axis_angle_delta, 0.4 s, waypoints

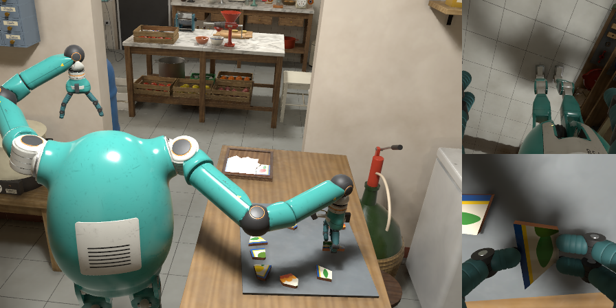R -196 -709 63, 0 0 -100, 98 -22 0, 31, tips 0 -25 130, 12 23 131, -12 23 131. L 420 128 314, 0 0 -100, 0 -100 0, 126, tips 0 75 145, 12 -74 147, -12 -74 147. Base. Camera -1266 -129 993, 87 -18 -46, -18 -98 4

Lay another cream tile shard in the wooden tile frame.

right position: 14.5 2.7 0.9; rotation: 0.01 -0.01 -1.00 25.5; gripper: 1.6; thumb: 0.0 0.8 -0.4; index: 0.0 -0.7 -0.3; middle: 0.0 -0.7 -0.3
left position: 0.0 0.0 0.0
base: 0.0 0.0 0.0
